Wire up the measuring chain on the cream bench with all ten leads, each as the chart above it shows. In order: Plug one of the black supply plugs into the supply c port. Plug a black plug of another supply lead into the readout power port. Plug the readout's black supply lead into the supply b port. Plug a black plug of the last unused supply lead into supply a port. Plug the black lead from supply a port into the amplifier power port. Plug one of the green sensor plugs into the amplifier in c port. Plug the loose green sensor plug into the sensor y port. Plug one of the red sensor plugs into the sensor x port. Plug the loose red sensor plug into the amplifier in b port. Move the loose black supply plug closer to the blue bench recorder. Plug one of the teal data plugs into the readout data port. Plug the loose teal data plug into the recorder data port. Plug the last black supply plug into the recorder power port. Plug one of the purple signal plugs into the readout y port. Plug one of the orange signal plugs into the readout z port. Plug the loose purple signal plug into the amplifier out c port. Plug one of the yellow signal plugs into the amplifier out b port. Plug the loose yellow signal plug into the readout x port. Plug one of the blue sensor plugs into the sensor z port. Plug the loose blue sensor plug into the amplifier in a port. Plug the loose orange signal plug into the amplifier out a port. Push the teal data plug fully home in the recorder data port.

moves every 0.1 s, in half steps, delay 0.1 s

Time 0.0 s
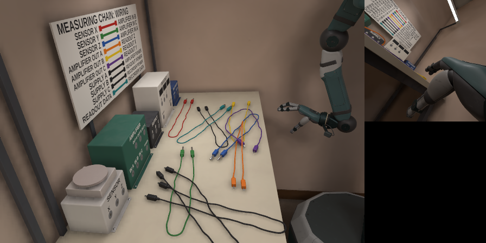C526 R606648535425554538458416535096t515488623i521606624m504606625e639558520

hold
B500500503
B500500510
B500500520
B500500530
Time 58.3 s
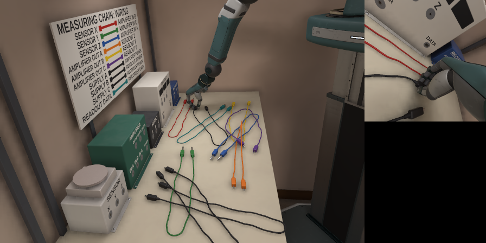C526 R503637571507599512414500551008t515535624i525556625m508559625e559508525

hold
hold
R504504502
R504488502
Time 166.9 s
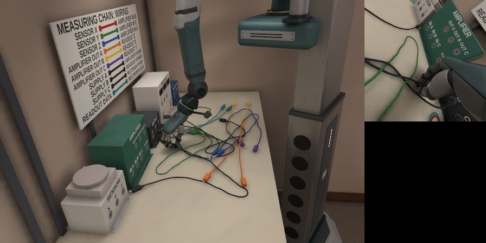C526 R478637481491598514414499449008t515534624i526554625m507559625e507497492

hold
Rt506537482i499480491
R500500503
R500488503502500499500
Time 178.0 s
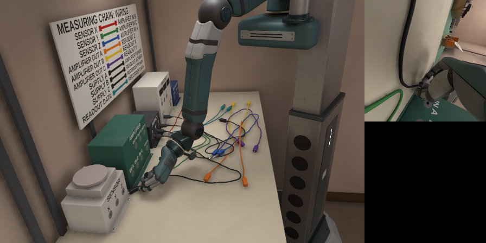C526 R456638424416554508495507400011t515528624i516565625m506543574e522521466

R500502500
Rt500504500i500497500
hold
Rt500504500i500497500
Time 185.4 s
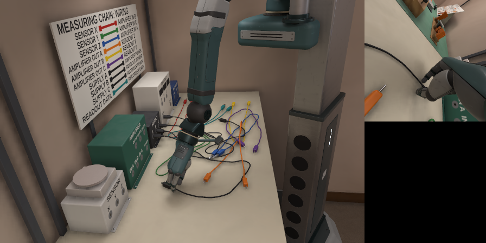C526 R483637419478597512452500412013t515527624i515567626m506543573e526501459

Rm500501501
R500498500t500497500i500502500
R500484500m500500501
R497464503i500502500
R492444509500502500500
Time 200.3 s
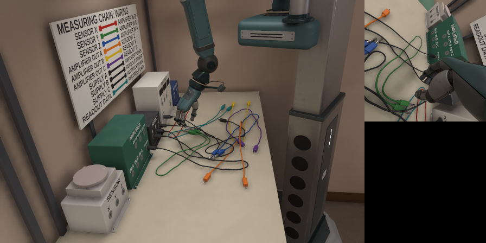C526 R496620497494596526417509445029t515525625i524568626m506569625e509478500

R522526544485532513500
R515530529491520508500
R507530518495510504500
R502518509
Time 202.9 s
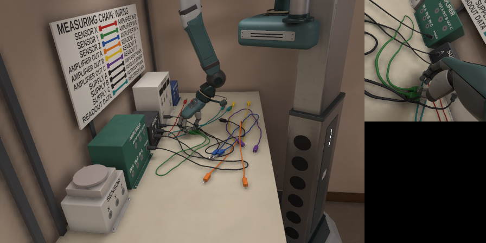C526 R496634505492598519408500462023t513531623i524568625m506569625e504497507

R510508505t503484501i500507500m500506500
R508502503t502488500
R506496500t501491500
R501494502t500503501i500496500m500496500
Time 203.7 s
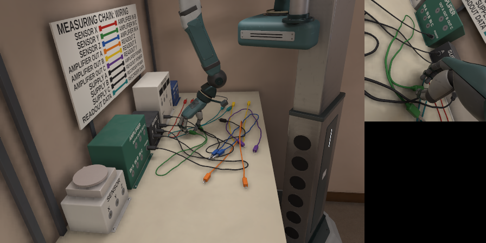C526 R497635505492598519408500462019t516532622i523567624m506567623e504497507

R500508500t499491502i500503501m500503502
R500510500t499492502
R500516500t499489502
R500518500t501496501i501500500m501500500
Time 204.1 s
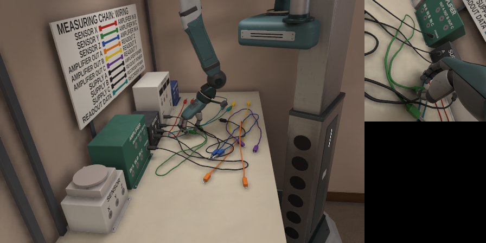C526 R497636505492598519408500462030t511524624i523569625m506569625e504498507

Rt504506499i500497499m500497499
R503504500t502510499i500496500m500496499
R506504500t501509499i500497500m500496499
Rt501507499i500497500
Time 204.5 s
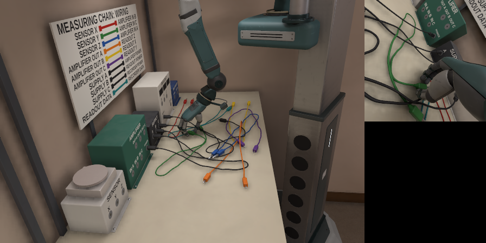C526 R496637505491598519408499462020t515531623i523567625m506566624e504500507

R506504500t501506498i500496499m500496499
Rt500506498i500495499
R504504502t500506499i500495499m500495499
R504502502t500506499
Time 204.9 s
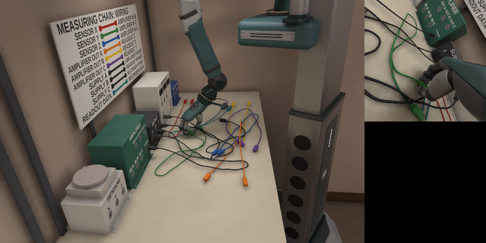C526 R497637505491598519408499462012t516536622i523563624m507563624e504500507

R504502502t500506498i500496499m499495498
Rt500508497i500496499m499494498
Rt500509497i499495499m499493498
Rt500510497i499495499
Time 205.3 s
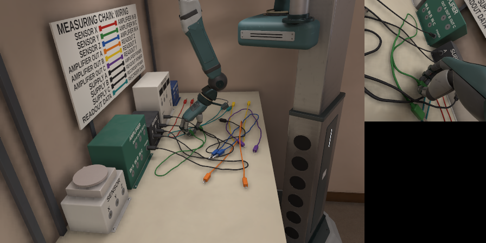C526 R497637505492598519408499462010t516537622i523561624m506562624e504500507

Rt500511497i499494499
Rt501513496m500493497
R500500500500500500500t501514495i499493498m500491496
Rt501515494i499492498
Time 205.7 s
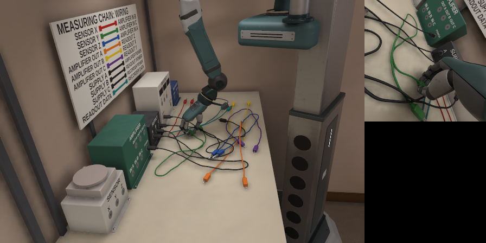C526 R497637505491598519408499462009t516537623i523561624m506561624e504500507

Rt501516494i499491498m500490496
Rt501517493
R500500500t501519493i499490497m500489496
Rt501521491m499488495
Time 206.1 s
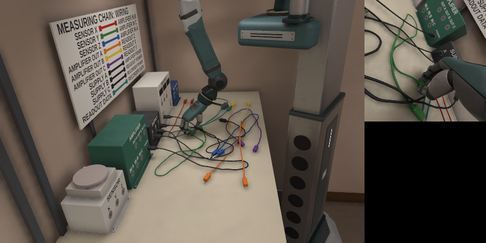C526 R497637505491598519408499462009t516537623i523560625m507561624e504500507

Rt501522491i499489496
Rt502523490m499487494
hold
Rt501511496i499495498m500494497
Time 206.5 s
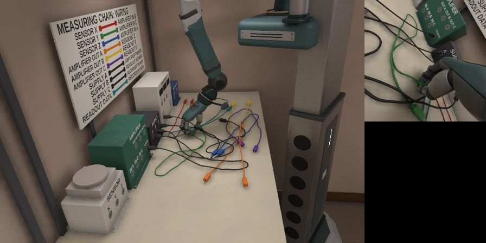C526 R497637505491598519408499462008t516537623i524560625m506561625e504500506

Rt500499500i499500500m499500500
Rt500498500i500503500m499502500
Rt500496500i500505500m500504500
Rt500493500i500508500m500507500
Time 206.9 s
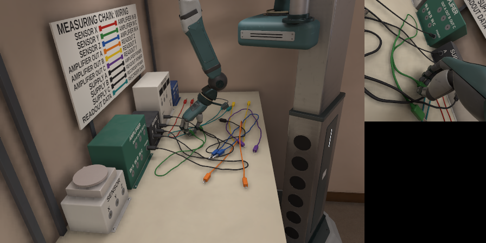C526 R497637505492598519408499462014t515533623i523562625m506563625e504500506

Rt500491501i500508501
Rt500494501i500507501
Ri501505501
R500502503m501500500
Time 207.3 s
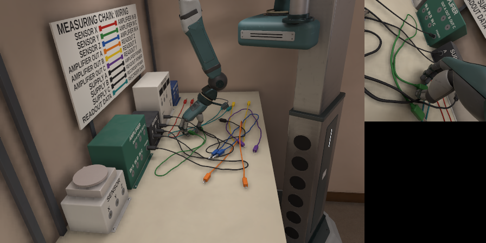C526 R497637505491598519408499462029t515525624i523569625m506569625e504500506

R499504508502502499500t500502500
R498504510t500505500i500497500m500496500
Ri500496500
Rt500504500i500495500m500496500
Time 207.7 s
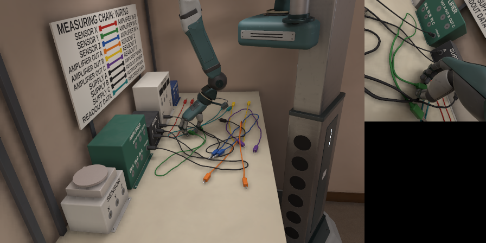C526 R497637506492598519407499462023t515529624i524568625m506566625e504500507

Rt500504500i500495500m500496500
Ri500495500m500496500
Rt500499500i500494500m500501500
Ri500494500m500501500
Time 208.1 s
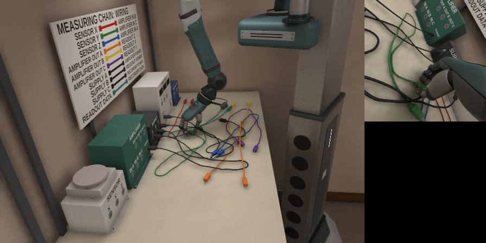C526 R497637506491598519407499463018t515531624i524565626m506563625e504500507

Ri499494500
Ri499493499
R504506505i500493499
Ri500494500
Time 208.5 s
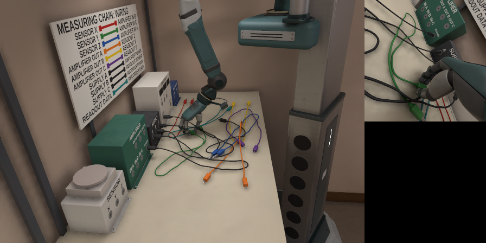C526 R497637506492598519407499463016t515530624i524557625m506564625e504500507

Ri500495500
Ri500494500
Rt501510498i499495498m500496499
Rt502525492i497489495m499488496
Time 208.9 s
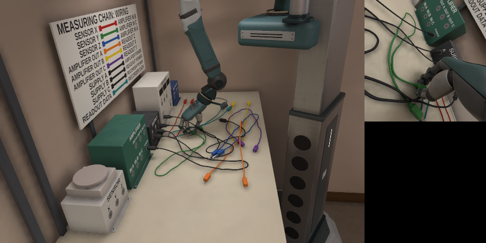C526 R497637506492598519407499463014t515530624i524554626m506563625e504500507

Rt504537483i495483491m499483492
Rt505537482i495481490m499483492
Ri496480490
hold
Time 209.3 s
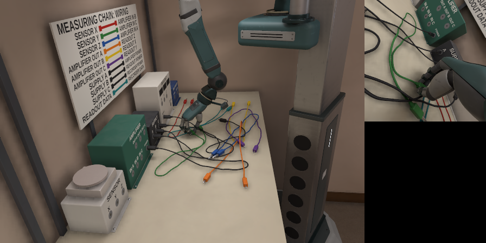C526 R497637506492598519407499463008t515534624i525554625m506559624e504500508

Ri494481491
hold
hold
R502484499
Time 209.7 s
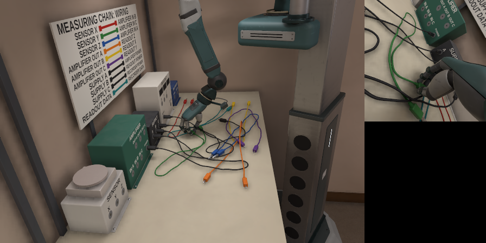C526 R497637506492598519407500463008t514533624i527553625m506560624e504500508

R500460494502496499500
R493436480503490497500t506533484i493483492m499486493
R487418461506482495500t505527489i493486494m500489495
R480412438511472491500t505527488i495484493m500489495
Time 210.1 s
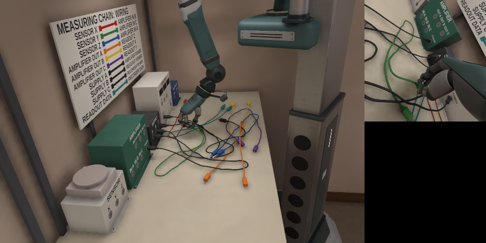C526 R495624501492597521410503456008t514534624i522556626m506559624e506485504

R474416419514462488500t505532486i497480492m499487494
R471432400515456487500t505535483i496478490m499485493
R468452387516452488500t505537482i492478490m499484492
R466480379518450487500t507536482i490482492m499482491
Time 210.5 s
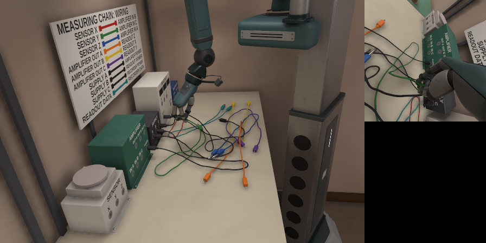C526 R489609482493595530430516431005t511536623i527552625m508559625e517466491

R463504373518450487500i492481491
R463526376516454488500
R464540386515460490500t511536482i493479490
R465550411512470492500
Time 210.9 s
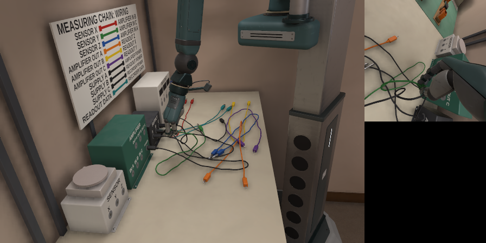C526 R481614457489591540459533415004t507536623i524551626m511559625e520473477

R463554434509480495500
R464552462
R466546485
R472536498500502500500
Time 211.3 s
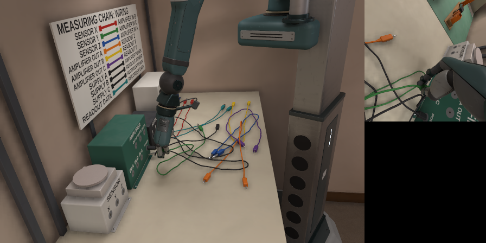C526 R472625448488590543468537413001t504538622i524547624m511560625e518488473

R477528501t515535483i494484492m494480490
R489514502498502501500t515532486i495486493m494481491
R497504500t514525491i496489495m494484493
R500500500
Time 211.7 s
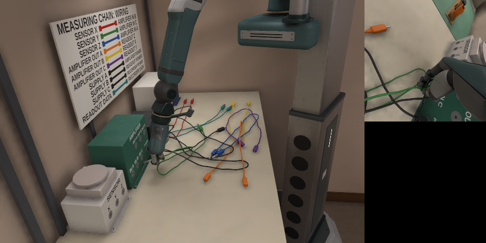C526 R469629448489590543467537413000t505542621i521541622m506562627e516492473

hold
Rt508514494
Rt508515493i499495497m500487493
Rt508516492i499494497
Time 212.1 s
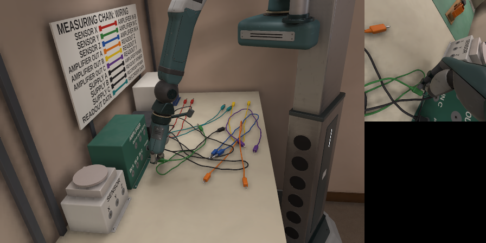C526 R469629448489590543467537413000t510549620i520540621m505556625e516492473

Rt508517492m500486493
Rt508518491i498494497
Rt508519490i498492495m500485492
hold
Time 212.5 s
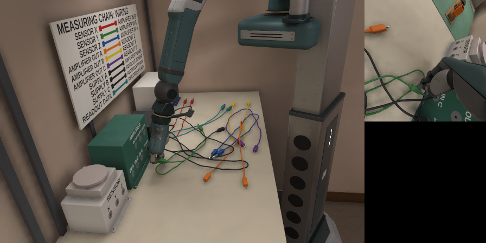C526 R469629448489590543466537413000t511550620i521539621m504556625e516492473

Rt508520489i497493496m501484491
R504494502i498494497m503485492
R515476508t505508496i501502501m501492495
R529452515t503488502i503515503m500504498
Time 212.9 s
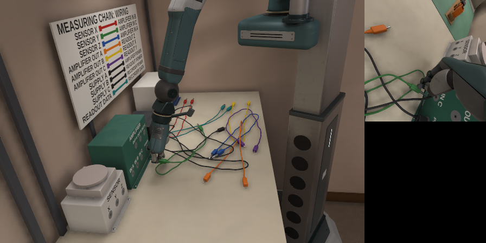C526 R471627449489590543467537413000t512551619i521541622m505555625e517489473

R542430521500498500500t503476505i503525503m501512500
R549414526t503475506i502525504m501512501
R546404532i501517502m500508501
R537400537502504499500t500493501i500507500
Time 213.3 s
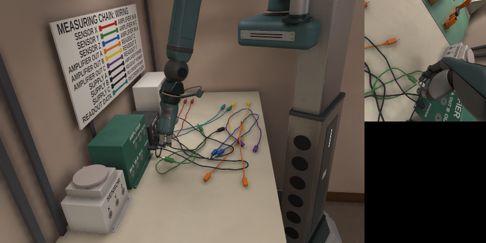C526 R480609454487590542467537413024t515528625i524566626m507568625e522469476

R524400540502506499500
R514408538502506499500
R506424532502506499500t500499500
R503444524
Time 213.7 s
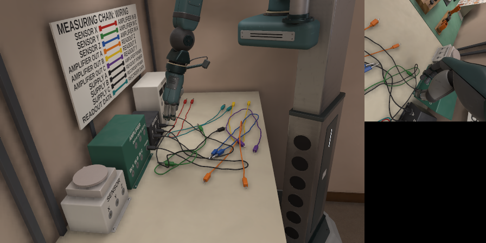C526 R485589461489590543464536414028t515526625i524568625m506568625e530451484

R500470516
hold
hold
R497500500500502500500
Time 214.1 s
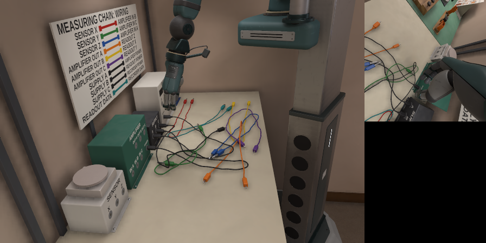C526 R485586463490590543463537415028t515525625i524568625m506568625e532448486

hold
hold
R511510528497510503500t500497500i500503500m500503500
R521522561492522507500
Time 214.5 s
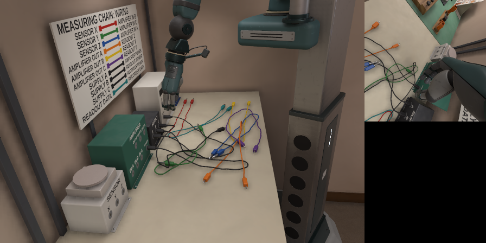C526 R485586464490590543462536415028t515525625i524569625m506568625e532448486

R532532592488534508500
R539540609485544510500
R543544619484550512500
R542546625485554513500
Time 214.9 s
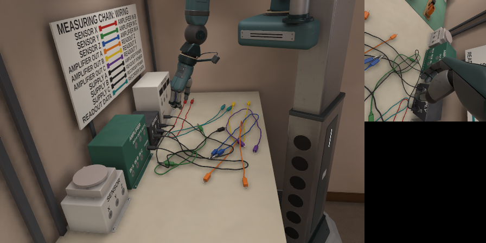C526 R494595487496594535433524430034t515522625i524571625m507571625e525451496

R542546628485556513500
R544546626486556515500
R541544621488556516500
R538542613489554515500
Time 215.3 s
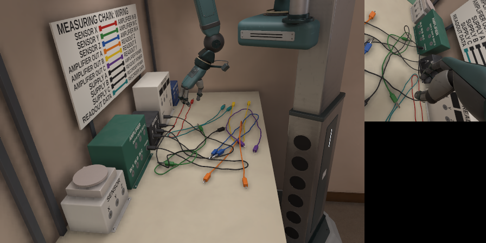C526 R503605512499597524408508462034t515522625i524571625m507571625e513464513

R530534593492544512500
R525524571495534510500
R514514541497520505500
R506506516
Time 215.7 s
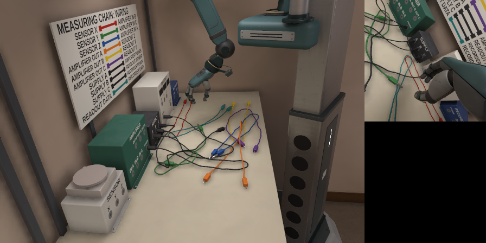C526 R508610526498598519401500487034t515522625i524571625m507571625e509474527

hold
hold
hold
hold
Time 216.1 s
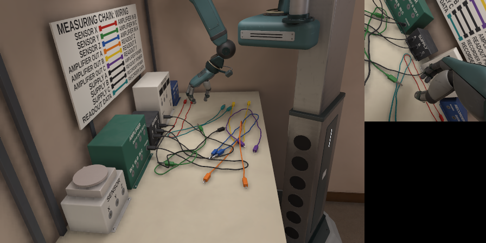C526 R508610527498598520401500488034t515522625i524571625m507571625e509474528

B496500500
B484500500
B469500500
B456500500
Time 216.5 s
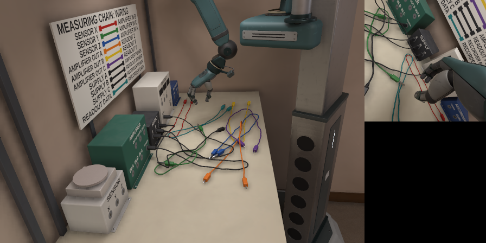C526 R513611523498598519401501488034t515522625i524571625m507571625e514474523

B449500500
B447500500
B452500500
B462500500
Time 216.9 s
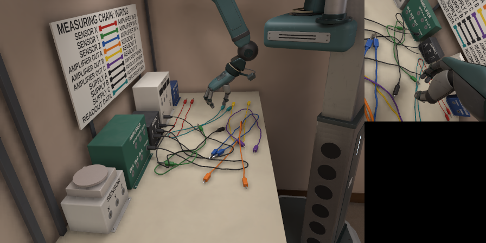C526 R530610508498598520401500488034t515522625i524571625m507571625e531474509

B477500500
R497502503500500500500
hold
hold
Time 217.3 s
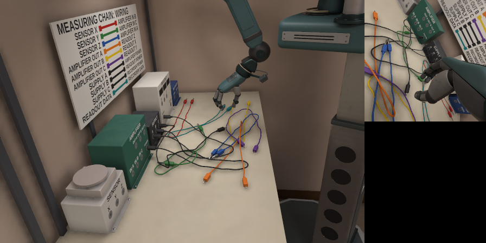C526 R534610504497598520401500487034t515522625i524571625m507571625e535475505

hold
hold
hold
hold
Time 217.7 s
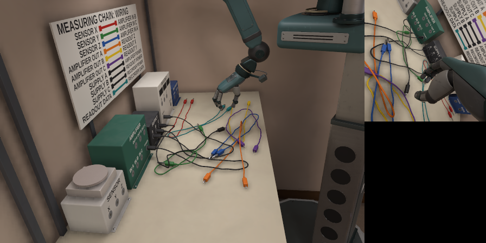C526 R534610504497598520401500487034t515522625i524571625m507571625e535475505

R494506502493510504500t501503500
R488512505484524509500t501512498i499495500m500495499
R482520507476534513500t500503500i500496500m500496500
R477524510472540517500t501512497i499494499m500494499
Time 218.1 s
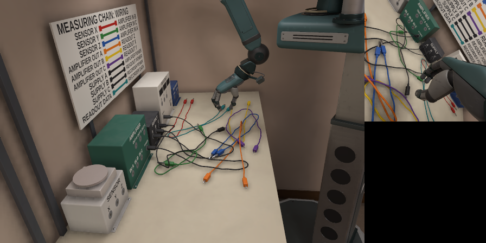C526 R532613505494599510400494504023t515529624i524568625m507568625e534479507

R477526510469544519500t500497500i500499500m500500501
R477528510467544520500t500496501
R475530511465544520500
R475530511463542522500
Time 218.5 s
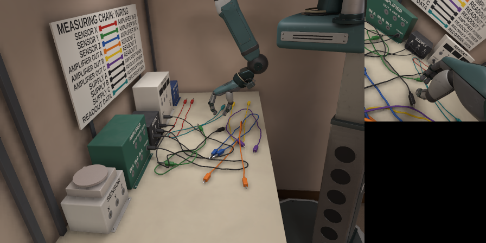C526 R526619506480597488409486539025t515527624i524567625m507568626e532491511

R477530510464540523500
R479528510466536522500
R484524509470530518500
R487518506478522514500
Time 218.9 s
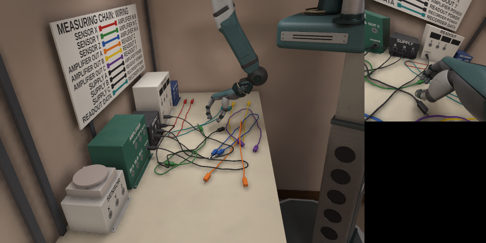C526 R520625507460587472425487565026t515526625i524567625m507568626e531503513

R493510504487512509500
hold
R500500503
hold
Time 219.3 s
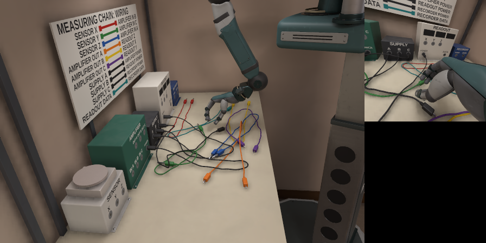C526 R519626507455584469430488570026t515526625i524567625m507568626e531506513

hold
hold
R511508501500502500500
R522516504
R531522505500504500500
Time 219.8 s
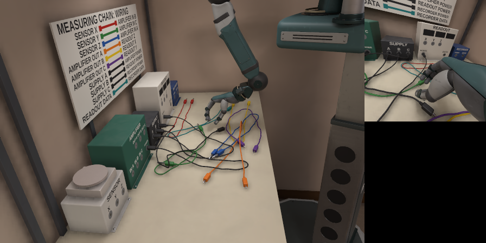C526 R521627508455584470430488570026t515526625i524567625m507568626e532509514

R534526505500504500500
R528530505500504500500
R520532504
R510528502
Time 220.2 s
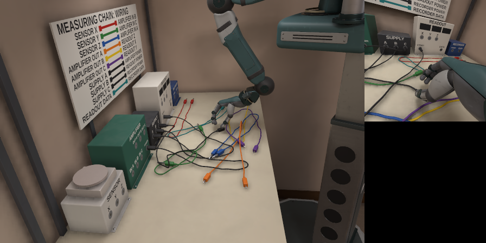C526 R527633509454584471432488572026t515526625i524567625m507568626e533517516

R504524502
hold
R501504502
Rt499505500i500496500m500494500
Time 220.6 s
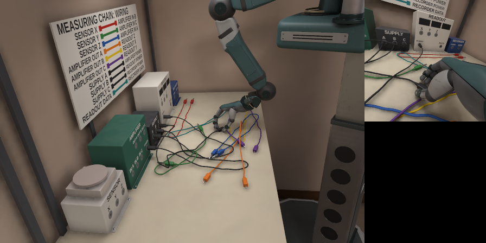C526 R528637509454584471432488572025t517527624i524567625m507568626e534520516

hold
Rt498505500i500495500m500494500
R502504499499500498500t499505500i500495500m499493499
R502504499t500505500i500495500m499493499
